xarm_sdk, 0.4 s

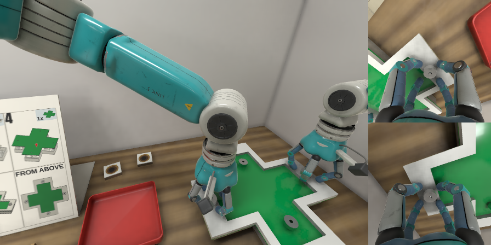R 547 -172 67, 0 1 -100, 44 90 0, 42, tips 0 -27 123, 27 0 123, 0 28 123, -28 0 123. L 379 51 69, 0 0 -100, -71 70 0, 42, tips 0 28 123, 27 0 123, 0 -28 123, -28 0 123. Base. Head 22 31. Camera 160 33 398, 79 31 -52, 37 -93 0
right.set_servo_cartesian([546.8, -171.9, 66.8, 179.7, -0.1, 154.1])
right.set_gripper_position(281)
right.move_thumb(0.0, -27.4, 123.3)
right.move_index(27.0, 0.0, 122.7)
right.move_middle(0.0, 27.6, 123.4)
right.move_ring(-27.6, 0.0, 123.1)
left.set_servo_cartesian([378.5, 50.9, 69.0, -179.8, -0.1, -134.5])
left.set_gripper_position(283)
left.move_thumb(0.0, 27.5, 123.0)
left.move_index(27.5, 0.0, 123.0)
left.move_middle(0.0, -27.9, 123.0)
left.move_ring(-28.2, 0.0, 122.8)
base.move(0.0, 0.0, 0.0)
head.move(21.5, 31.4)

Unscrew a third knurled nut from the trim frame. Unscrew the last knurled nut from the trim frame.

right.set_servo_cartesian([547.0, -172.0, 67.1, 179.7, -0.1, 154.1])
right.set_gripper_position(144)
right.move_thumb(0.0, -17.8, 121.4)
right.move_index(16.2, 0.0, 120.7)
right.move_middle(0.0, 15.5, 120.7)
right.move_ring(-15.9, 0.0, 120.4)
left.set_servo_cartesian([378.5, 51.0, 69.2, -179.8, -0.1, -134.5])
left.set_gripper_position(171)
left.move_thumb(0.0, 21.0, 122.1)
left.move_index(20.8, 0.0, 122.3)
left.move_middle(0.0, -21.2, 122.3)
left.move_ring(-22.1, 0.0, 122.0)
base.move(0.3, 0.0, 0.0)
